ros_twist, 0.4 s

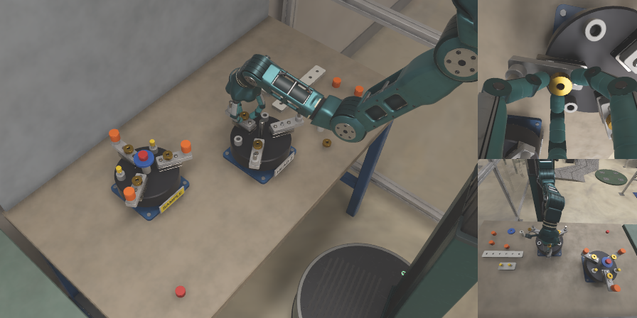R 569 -53 137, 0 0 -100, -84 54 0, 26, tips 0 -19 152, 23 13 152, -16 9 153. Camera 120 824 1221, 28 -53 -80, -88 -47 1

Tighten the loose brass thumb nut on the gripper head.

twist: {linear: {x: -0.001, y: -0.003, z: 0.000}, angular: {x: 0.00, y: 0.01, z: -1.30}}
gripper: {position: 0.008}
thumb: {thumb_x: 0.000, thumb_y: 0.016, thumb_z: -0.006}
index: {index_x: -0.018, index_y: -0.011, index_z: -0.007}
middle: {middle_x: 0.014, middle_y: -0.009, middle_z: -0.010}
